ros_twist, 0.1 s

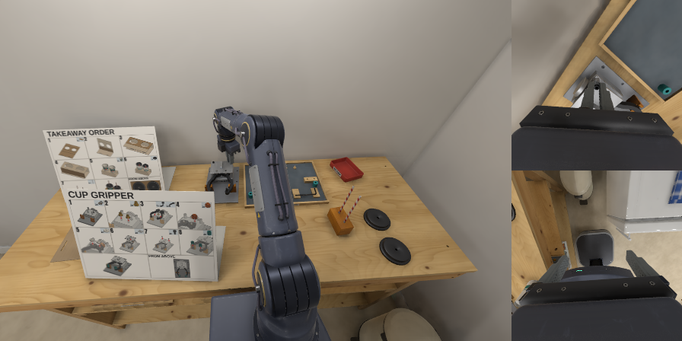R 373 -49 254, 0 0 -100, 0 -100 0, 110. L -66 761 82, -1 0 -100, 53 -85 0, 9. Base. Head 84 45. Camera -21 84 685, 8 70 -71, 99 -11 0

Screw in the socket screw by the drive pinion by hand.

right_twist: {linear: {x: 0.000, y: 0.000, z: 0.000}, angular: {x: 0.00, y: 0.00, z: 0.00}}
right_gripper: {position: 0.110}
left_twist: {linear: {x: -0.003, y: -0.009, z: 0.000}, angular: {x: -0.02, y: 0.04, z: -1.97}}
left_gripper: {position: 0.008}
cmd_vel: {linear: {x: 0.000, y: 0.000}, angular: {z: 0.00}}
head: {pan: 0.00, tilt: 0.00}
